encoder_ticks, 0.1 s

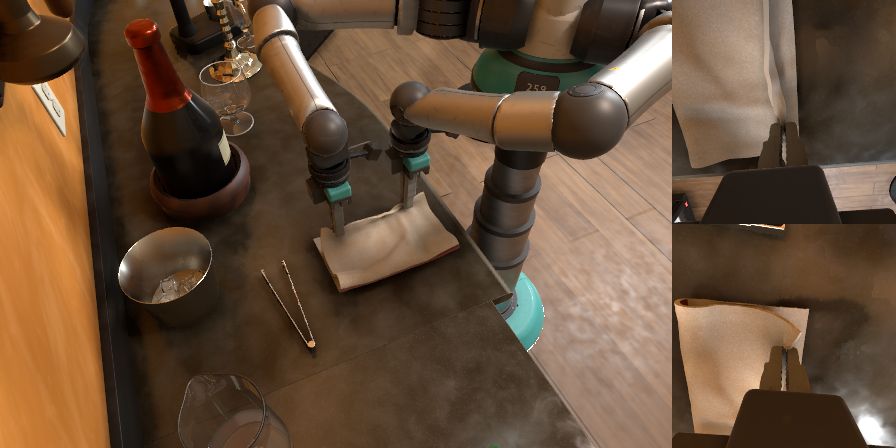R joints 104 74 -121 123 84 -73 93, 315 -276 43, 0 1 -100, -70 -72 -1, 4. L joints 96 -17 -107 99 -88 71 -109, 207 -176 43, 0 -1 -100, -70 -71 0, 4. Torso joints 317. Camera 844 13 773, -56 -31 -77, -39 92 -8
3230,2890,676,3446,3003,1216,3106,4,3135,1854,835,3179,1050,2854,804,4,317

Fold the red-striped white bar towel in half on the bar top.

3231,2900,676,3447,3002,1214,3097,6,3135,1857,834,3180,1049,2854,802,0,317
